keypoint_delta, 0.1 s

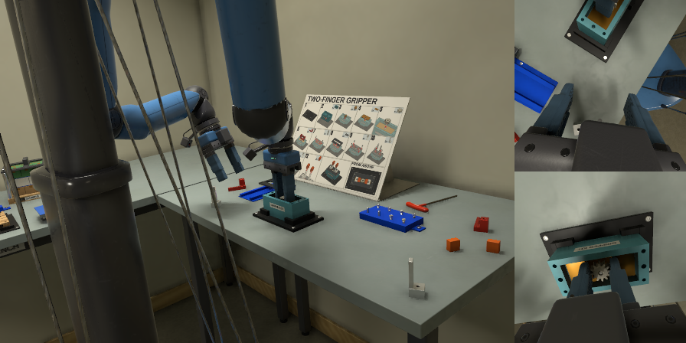R 34 376 1084, 0 100 0, 60 0 -80, 26. L -108 320 1164, 34 91 -22, -53 0 -85, 70. Base. Camera 1238, -3 27 96, 99 10 0

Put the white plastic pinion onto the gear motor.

R500498500506500493494501508 L500500500501500501501500501 B500500500
